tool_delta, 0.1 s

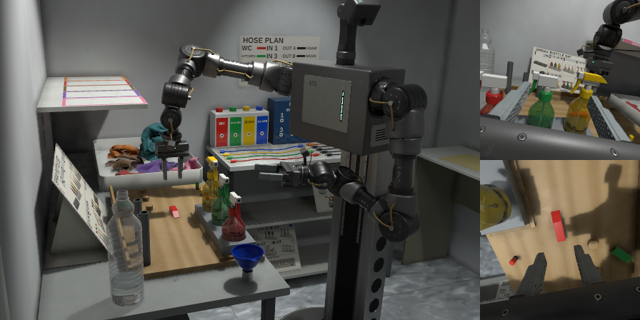R -226 533 1577, 0 100 0, -94 0 -34, 42. L 78 474 1462, -99 -9 -13, -13 0 99, 86. Base. Camera 695, 1 29 96, 100 -2 0

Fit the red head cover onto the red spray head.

R501501531499500500500 L500500500 B500500500
